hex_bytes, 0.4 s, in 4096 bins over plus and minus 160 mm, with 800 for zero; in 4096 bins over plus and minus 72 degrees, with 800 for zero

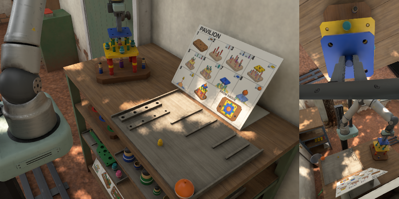R -141 431 1162, 0 100 0, 23 0 -97, 15. Base. Camera 1533, 0 59 81, 100 0 0

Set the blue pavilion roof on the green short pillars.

7F37FD81C7F77FD80CFFF800800800
